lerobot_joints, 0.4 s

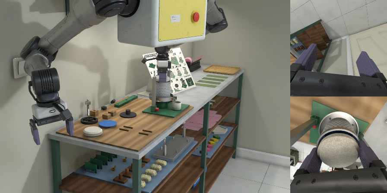R joints 35 70 -65 89 72 -63 -26, 419 -506 189, 0 0 -100, 72 -70 0, 86. L joints 59 7 133 135 133 91 8, 56 447 228, -1 -9 -100, 30 95 -9, 94. Torso joints 630. Base. Camera -874 1055 668, 65 -71 -28, -74 -67 2
{"right_j1.pos": 35.2, "right_j2.pos": 69.8, "right_j3.pos": -64.9, "right_j4.pos": 89.3, "right_j5.pos": 72.2, "right_j6.pos": -63.0, "right_j7.pos": -26.3, "right_grip.pos": 91, "left_j1.pos": 58.7, "left_j2.pos": 7.4, "left_j3.pos": 132.8, "left_j4.pos": 134.7, "left_j5.pos": 132.6, "left_j6.pos": 90.7, "left_j7.pos": 7.8, "left_grip.pos": 100, "t1.pos": 630.0, "forward.pos": 0.0, "left.pos": 0.0, "turn_left.pos": 0.0}

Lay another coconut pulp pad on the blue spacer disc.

{"right_j1.pos": 35.0, "right_j2.pos": 69.7, "right_j3.pos": -64.9, "right_j4.pos": 89.1, "right_j5.pos": 72.1, "right_j6.pos": -62.7, "right_j7.pos": -26.4, "right_grip.pos": 100, "left_j1.pos": 58.7, "left_j2.pos": 7.4, "left_j3.pos": 132.8, "left_j4.pos": 134.7, "left_j5.pos": 132.6, "left_j6.pos": 90.7, "left_j7.pos": 7.8, "left_grip.pos": 100, "t1.pos": 630.1, "forward.pos": 0.0, "left.pos": -0.1, "turn_left.pos": 0.0}
